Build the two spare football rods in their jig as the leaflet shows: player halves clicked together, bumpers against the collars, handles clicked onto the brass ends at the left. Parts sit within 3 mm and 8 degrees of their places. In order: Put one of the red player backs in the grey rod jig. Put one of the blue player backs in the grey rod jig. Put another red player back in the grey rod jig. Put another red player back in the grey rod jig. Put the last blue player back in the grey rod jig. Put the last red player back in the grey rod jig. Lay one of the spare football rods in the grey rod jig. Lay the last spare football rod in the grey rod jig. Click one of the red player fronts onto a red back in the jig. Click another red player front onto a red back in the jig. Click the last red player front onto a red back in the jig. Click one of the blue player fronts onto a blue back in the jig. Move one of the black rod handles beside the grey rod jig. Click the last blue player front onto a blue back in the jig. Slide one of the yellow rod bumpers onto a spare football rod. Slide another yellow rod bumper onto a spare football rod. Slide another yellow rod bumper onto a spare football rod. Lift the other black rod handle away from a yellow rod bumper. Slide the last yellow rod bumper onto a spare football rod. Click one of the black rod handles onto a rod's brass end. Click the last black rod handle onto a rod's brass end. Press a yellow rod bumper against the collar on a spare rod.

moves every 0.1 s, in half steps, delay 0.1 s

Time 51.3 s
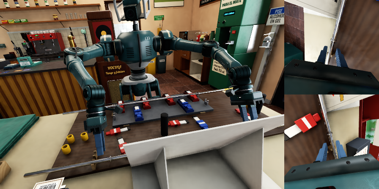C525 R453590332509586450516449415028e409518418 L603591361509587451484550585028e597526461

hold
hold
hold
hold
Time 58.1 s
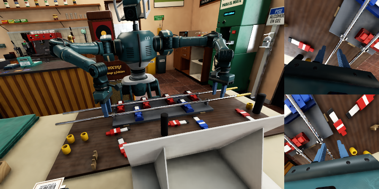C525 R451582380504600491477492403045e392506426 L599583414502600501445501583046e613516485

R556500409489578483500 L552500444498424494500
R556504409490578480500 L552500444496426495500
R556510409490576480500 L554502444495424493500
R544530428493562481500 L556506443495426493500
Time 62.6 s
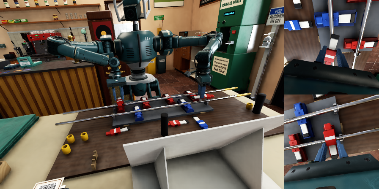C525 R455585425505596471402499481032e383504432 L569583420504600500525499597033e611515480

L426502541503578503500e493494488
L422500544503578503500
L419500545501578502500
L414500549501578502500
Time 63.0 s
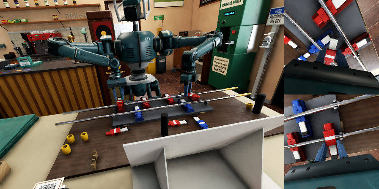C525 R455586425505596471402499481032e383505431 L552584430502600500575499566033e609514476

L410502551501576502500
L415504547501566502500
L422508544501552502500
L449514530501528502500e475500467
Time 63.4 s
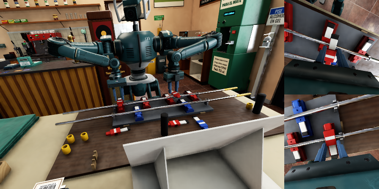C525 R455586425505596471402499481032e384505431 L534584440501600499597499522033e603515467

L475516514501510502500e487502483
L491510505
hold
hold
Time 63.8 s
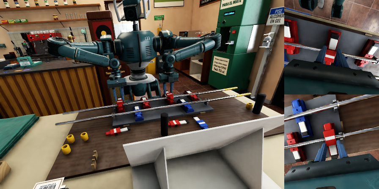C525 R455586425505596471402499481032e384505431 L531587442500600500598500518033e601515464

hold
hold
R498506501 L499504498
R498514501 L499506496
R497516499 L499508498
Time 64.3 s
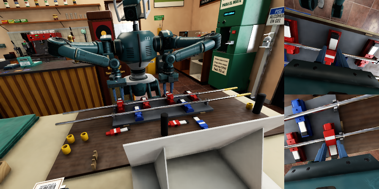C525 R455587425505596471402499481032e384505431 L531587442500600499598500518033e601516464

R500514500 L500510500
R500512500 L501512502
R500512500 L500512500
R500510500 L500512500
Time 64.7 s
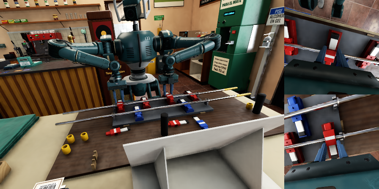C525 R455590425505596471402499481032e384507431 L531590442500600500598500518033e600517464

R500510500500502500500 L500512500
R498510501 L499512498
L499512498
hold
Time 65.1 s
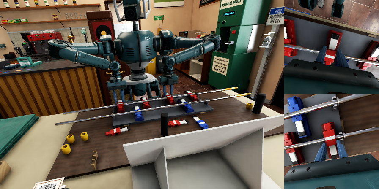C525 R455590425505595470402499481032e384508430 L531591442500600499598500518033e600518464

hold
R498506501 L500502500
R498504501 L500494500
R498502501
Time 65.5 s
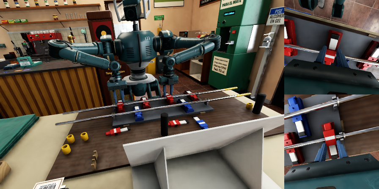C525 R455590425505595471402499482032e384508431 L531591442499600500598501518033e601518464

L499494498
L499494498
hold
hold
R498498501 L499502498
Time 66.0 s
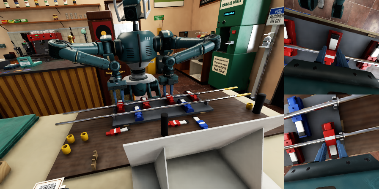C525 R455590425505596471402499482032e384507431 L531590442500600500598500518033e600518464

R498494501 L499506498
hold
R499496498500500500500 L500504500
hold
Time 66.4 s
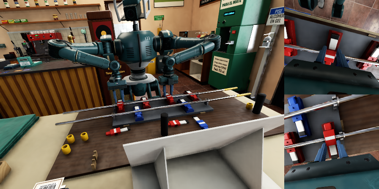C525 R455589425505596472402499481032e384507431 L531591442500600500598501518033e600518464

hold
R499494498
R499492498
R499492498
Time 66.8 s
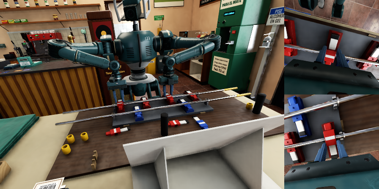C525 R455589425505596472402500481032e383507431 L531591442499600499598501518033e601518464

hold
hold
R499498498
R499504498e506498498
R499506498
